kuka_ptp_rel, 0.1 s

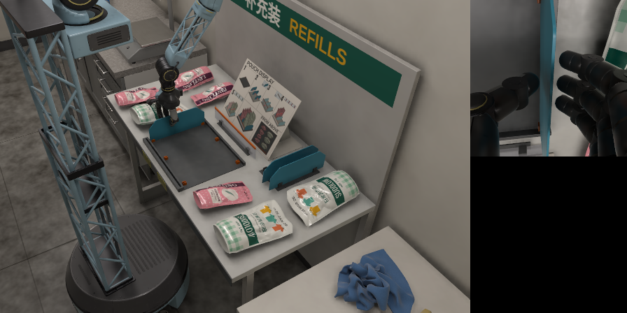R joints 10 87 11 125 4 -32 -97, 364 72 97, 2 14 -99, 10 98 15, 20, tips 0 -23 176, 30 20 178, 0 20 178, -30 21 178. Torso joints 993. Camera -361 -1431 1301, 44 61 -66, 81 -59 0

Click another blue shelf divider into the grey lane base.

PTP_REL {A1 0.03, A2 -0.29, A3 0.00, A4 0.31, A5 -0.01, A6 -0.01, A7 0.04}
